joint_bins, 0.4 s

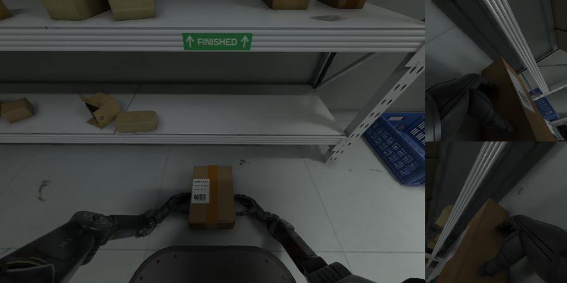R joints 4 15 -20 42 140 -56 -42, 409 -111 63, 6 100 0, 97 -5 -22, 74, tips 13 -4 104, 18 83 106, 3 83 105, -10 83 102, -23 82 89. L joints 35 24 -120 38 -118 -65 -72, 415 111 66, -1 -100 0, -98 1 22, 75, tips 12 5 105, 18 -83 106, 3 -83 106, -11 -83 102, -23 -82 89. Torso joints 140. Base. Head 0 49. Camera 130 0 807, 66 0 -75, 0 -100 0

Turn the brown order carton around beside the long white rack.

132 126 125 124 125 127 129 237 128 128 128 128 128 128 128 128 128 128 128 128 128 128 128 127 127 130 133 130 132 122 237 128 128 128 128 128 128 128 128 128 128 128 128 128 128 128 128 128 128 128 128 128
